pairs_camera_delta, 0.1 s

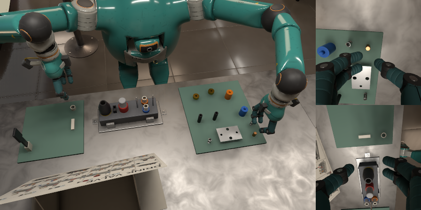R -295 -55 785, 0 57 82, -14 -81 56, 48, tips 0 -33 146, 12 32 146, -12 32 147. L 356 69 851, -1 56 83, 16 81 -56, 19, tips 0 18 145, 12 -18 147, -12 -17 146. Base. Camera 821, 1 -57 -82

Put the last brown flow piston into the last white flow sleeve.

R: position x=+0 y=+0 z=+0 grip=+1 thumb thumb_x=+0 thumb_y=+0 thumb_z=+0 index index_x=+0 index_y=-1 index_z=+0 middle middle_x=+0 middle_y=+0 middle_z=+0 | L: position x=+8 y=+15 z=+18 rotation rx=-0.1 ry=+0.2 rz=-0.1 grip=+1 thumb thumb_x=+0 thumb_y=+0 thumb_z=+0 index index_x=+0 index_y=+0 index_z=+0 middle middle_x=+0 middle_y=+0 middle_z=+0 | base forward=+0 left=+0 turn_left=+0.0
